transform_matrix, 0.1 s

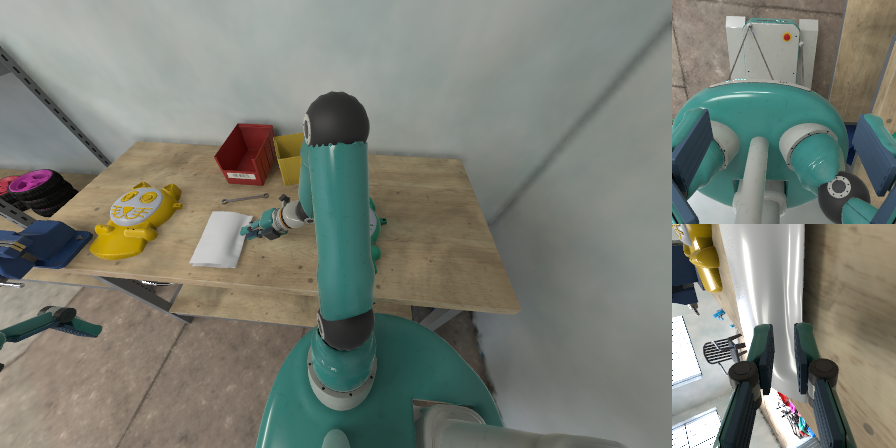R 371 -446 942, 86 4 -51, -51 -4 -86, 15. L 367 -56 1204, 0 0 -100, 0 -100 0, 96. Camera 67 -75 1498, 6 -61 -79, -100 -9 0
right matrix: 0.052 -0.506 0.861 0.371 -0.999 -0.036 0.039 -0.446 0.012 -0.861 -0.508 0.942; gripper: 0.015
left matrix: 1.000 -0.001 -0.002 0.367 -0.001 -1.000 -0.003 -0.056 -0.002 0.003 -1.000 1.204; gripper: 0.096

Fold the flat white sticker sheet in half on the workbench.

right matrix: 0.149 -0.540 0.829 0.366 -0.987 -0.129 0.093 -0.446 0.057 -0.832 -0.552 0.948; gripper: 0.019
left matrix: 1.000 0.000 -0.001 0.367 0.000 -1.000 -0.003 -0.056 -0.001 0.003 -1.000 1.204
